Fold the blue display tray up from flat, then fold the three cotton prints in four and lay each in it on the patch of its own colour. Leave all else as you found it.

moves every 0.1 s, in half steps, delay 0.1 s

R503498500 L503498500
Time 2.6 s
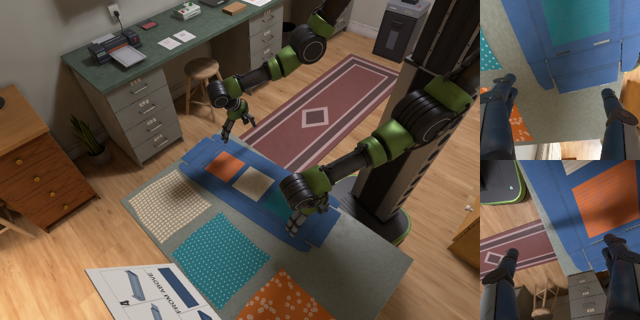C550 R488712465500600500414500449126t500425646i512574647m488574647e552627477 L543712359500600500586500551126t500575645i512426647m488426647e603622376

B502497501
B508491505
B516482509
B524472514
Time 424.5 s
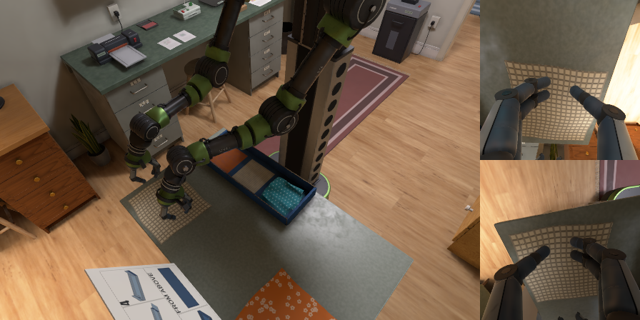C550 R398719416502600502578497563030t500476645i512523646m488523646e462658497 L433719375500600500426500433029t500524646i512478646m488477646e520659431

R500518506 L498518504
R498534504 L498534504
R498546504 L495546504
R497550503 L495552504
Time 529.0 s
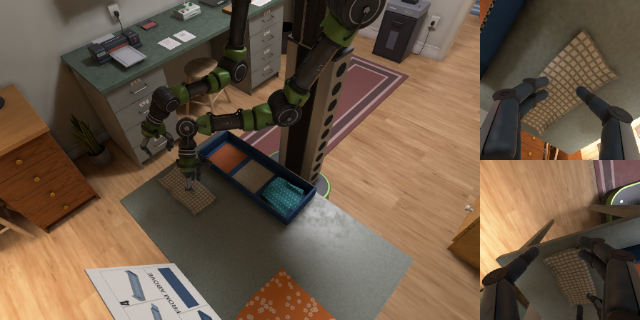C550 R404714447492600496588509547061t500459646i512537647m488537647e481673523 L442724409499600498494498400038t500530646i512475646m488475647e525665448

R471484530498508504500 L490500516502458499500t500498500i500501500m500501500
R471484530498508504500 L489498515502456499500t500489498i500506499m500506499
R473484530498510504500 L490500516500456500500t500501501i500494501m500495501
R473482530498510504500 L490498516500456500500i500495501
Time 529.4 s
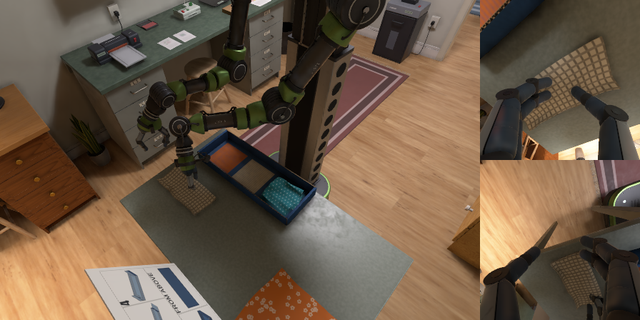C550 R400711452490599495590511543060t500461646i512538647m488538647e480673524 L441723411499600499518499402025t500523644i512481645m488480646e519662448

R473482530498510504500 L492500515502458499500
R473482530498508504500 L492500515502458499500m500497501
R473484530498508504500 L489500515503456500500
R472484532498508504500 L489500515502456499500
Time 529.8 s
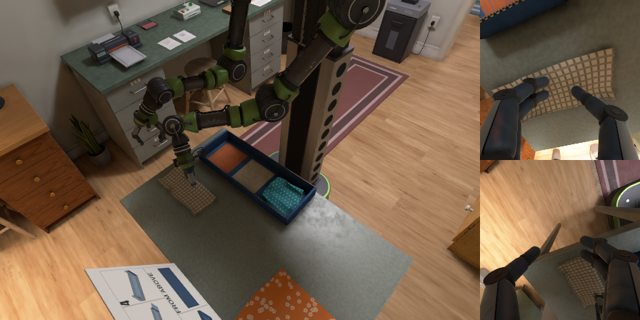C550 R396707456487599495591514538060t500461646i512538647m488538647e480673525 L440723414500600499540500408034t500526645i512475646m488475646e514658447

R473484530498508504500 L489498515502456499500
R473484530498510504500 L490500516502456499500
R475484529498508504500 L490500516502458499500
R481488521498506504500 L492500512502470499500
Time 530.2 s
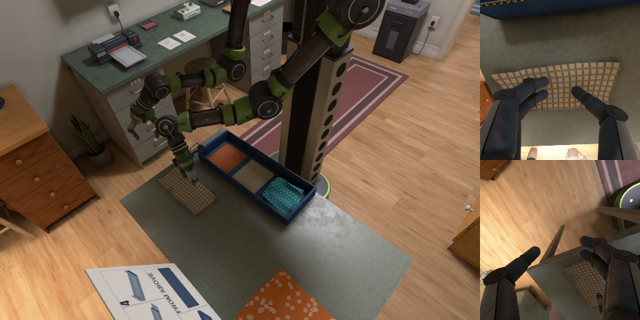C550 R391705461485599494593516533060t500461646i512538647m488538647e479673526 L439723416500600500561500421034t500526645i512475646m488475647e509654447

R489494515
L497502503500494500500
hold
hold
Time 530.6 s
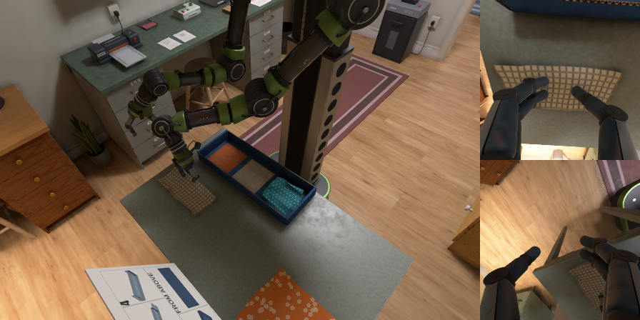C550 R390703462483598494593518531060t500461646i512538647m488538647e479673526 L438722417500600501569500428034t500526645i512475646m488475647e507652446

hold
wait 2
L494504502
hold
hold
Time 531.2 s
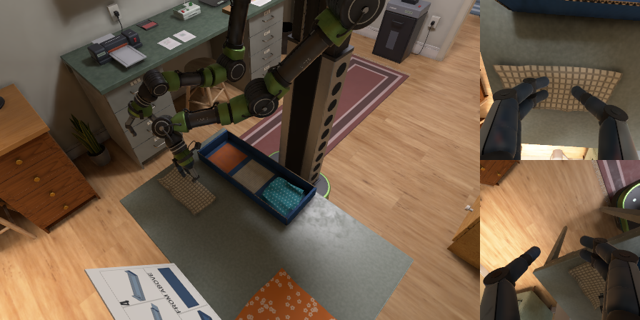C550 R390703463483598494593518531060t500461646i512538647m488538647e479673526 L438722417500600501569500428034t500526645i512475646m488475647e507652446

hold
L497514503500498500500
L497524503501496502500
L495532504501494502500
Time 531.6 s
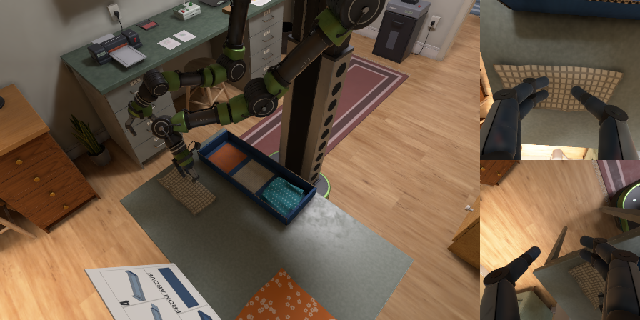C550 R390703463483598494593518531060t500461646i512538647m488538647e479673526 L438724417500600501570501428034t500526645i512475646m488475647e506652446

L494534502501494502500
L494536502500494500500
L496534501498494501500
L496526501
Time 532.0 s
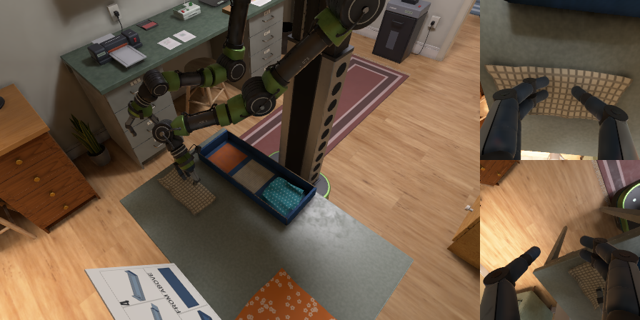C550 R390703463483598494593518531060t500461646i512538647m488538647e479673526 L437729417499600501572501430034t500526645i512475646m488475647e504650446

hold
hold
L497506503
hold
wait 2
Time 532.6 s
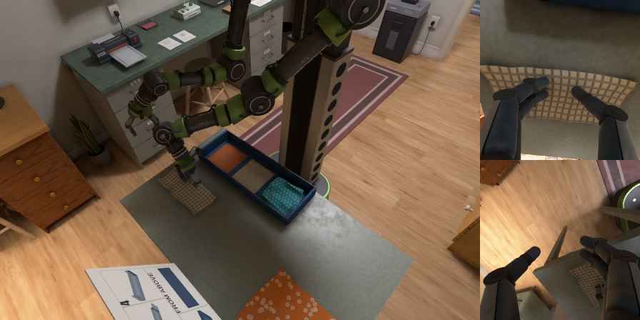C550 R390703463483598494593518531060t500461646i512538647m488538647e479673526 L438731417499600501573501431034t500526645i512475646m488475647e504649446

L496506501
L496508501
L496510501
L496510501
hold
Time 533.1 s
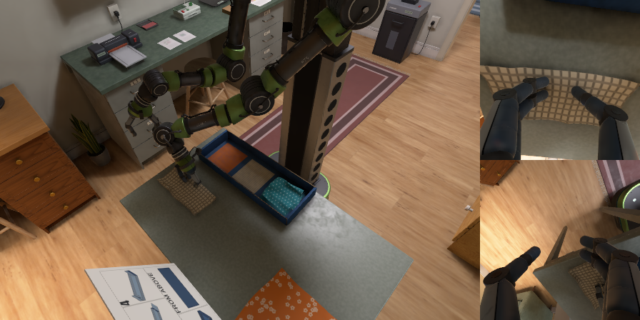C550 R390703463483598494593518531060t500461646i512538647m488538647e479673526 L438731417499600501573501431034t500526645i512475646m488475647e503649446

L495508504
L495508504
L494510502
L496512501
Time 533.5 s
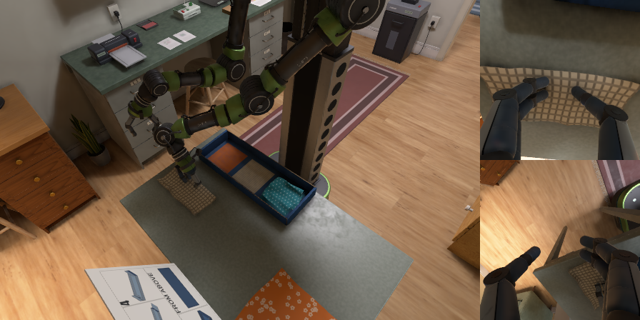C550 R390703463483598494593518531060t500461646i512538647m488538647e479673526 L438732417499600501573501431034t500526645i512475646m488475647e503649446

hold
hold
hold
hold
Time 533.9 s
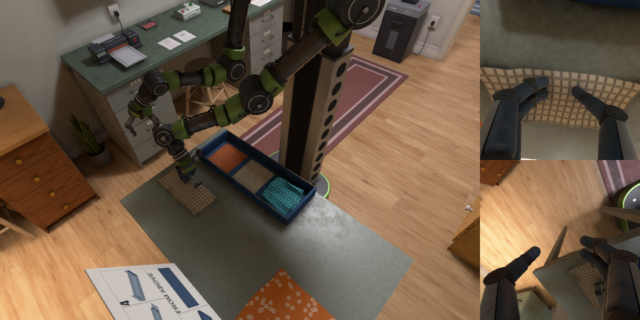C550 R390703463483598494593518531060t500461646i512538647m488538647e479673526 L437733417499600501573501431034t500526645i512475646m488475647e502648445

Lt500500501
L496506501
L496508501
L496510501
L494512502
hold
Lt500501500
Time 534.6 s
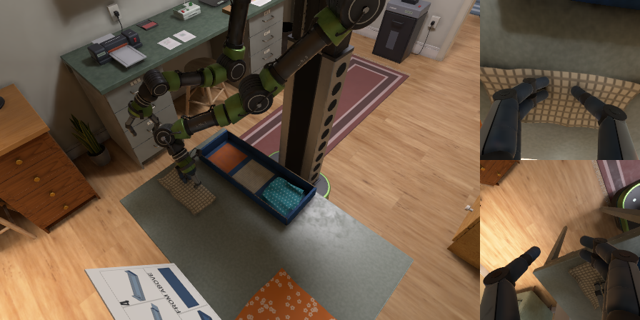C550 R390703463483598494593518531060t500461646i512538647m488538647e479673526 L437733417499600500573501431034t500526646i512475646m488475647e502647445

L496510501
hold
hold
hold
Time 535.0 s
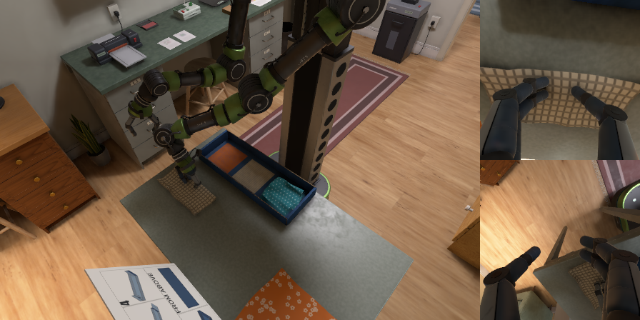C550 R390703463483598494593518531060t500461646i512538647m488538647e479673526 L437733417499600500573501431034t500526645i512475646m488475647e502647445

L497512503
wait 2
Lt500496500i500505500m500505500
L496510501
Lt500496500m500505500
L496512501t500496500i500505500m500505500
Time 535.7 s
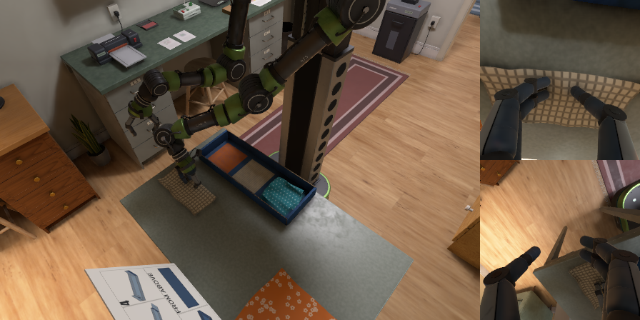C550 R390703463483598494593518531060t500461646i512538647m488538647e479673526 L437733417499600500573501431028t500523645i512479646m488478647e502647445

Lt500496500m500505500
Lt500496500i500504500m500505500
Lt500496500i500505500m500505500
L497510503t500496500m500506500
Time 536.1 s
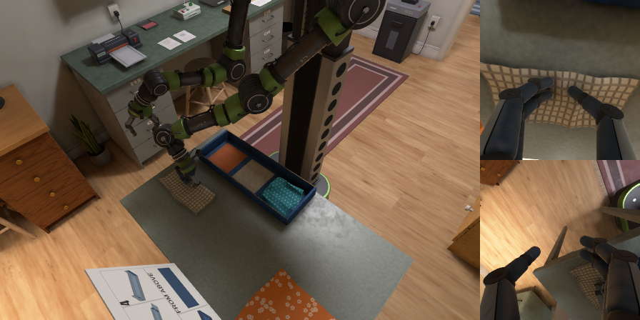C550 R390703463483598494593518531060t500461646i512538647m488538647e479673526 L437733417499600500573501431021t500520645i512483646m488482647e502647445

Lt500501500i500505500m500506500
L497512503t500501500i500505500m500506500
Li500505500m500506500
Li500505500m500506499
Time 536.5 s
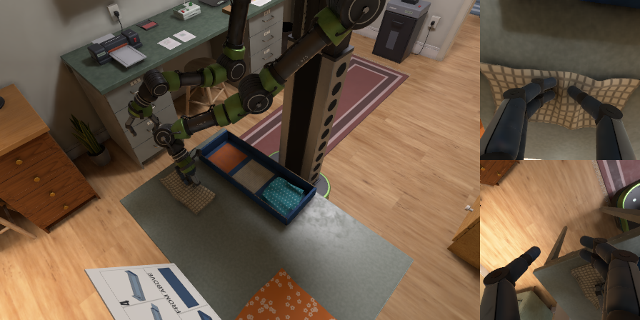C550 R390703463483598494593518531060t500461646i512538647m488538647e479673526 L437733417499600500573501431017t500521645i512487647m488487647e502647445

Li500505500m500506499
Li500505500m500506500
Li500506500m500505500
Lm500505500
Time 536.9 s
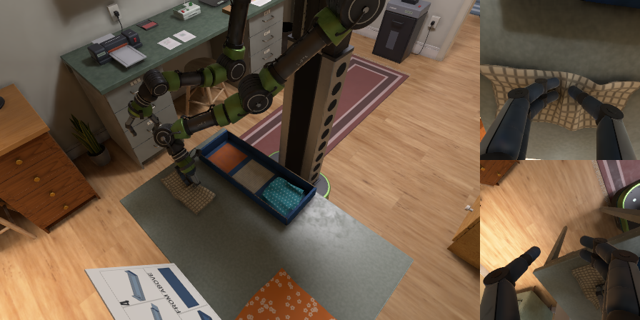C550 R390703463483598494593518531060t500461646i512538647m488538647e479673526 L437733417498600501573501431012t500521645i512492647m488492647e502647445

Li500506499m500506499
L498510501i500506499m500506499
Li500502499m500501499
L498512501t500495499i500503499m500503499
